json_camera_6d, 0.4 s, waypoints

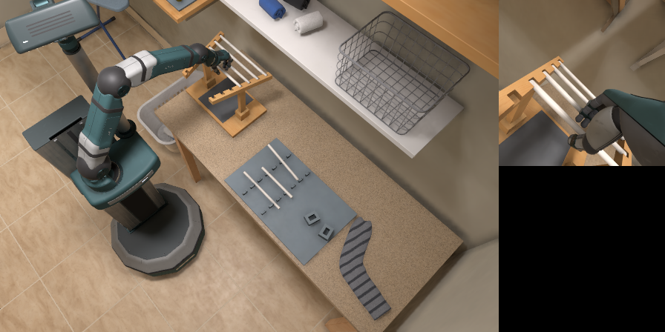R -119 -418 1597, 2 40 92, 70 -66 28, 24, tips 15 27 125, 21 67 125, 5 66 125. Base. Camera 1531, -3 -41 -91
{"arm": {"position": [-0.119, -0.418, 1.597], "rotation": [-0.714, -0.636, 0.291, 0.700, -0.659, 0.277], "gripper": 0.024, "thumb": [0.015, 0.027, 0.125], "index": [0.021, 0.067, 0.125], "middle": [0.005, 0.066, 0.125]}, "base": [0.000, 0.000, 0.000]}

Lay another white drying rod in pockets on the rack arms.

{"arm": {"position": [-0.120, -0.433, 1.567], "rotation": [-0.715, -0.636, 0.291, 0.699, -0.659, 0.278], "gripper": 0.025, "thumb": [0.015, 0.026, 0.125], "index": [0.021, 0.067, 0.125], "middle": [0.005, 0.067, 0.126]}, "base": [0.000, 0.000, 0.000]}
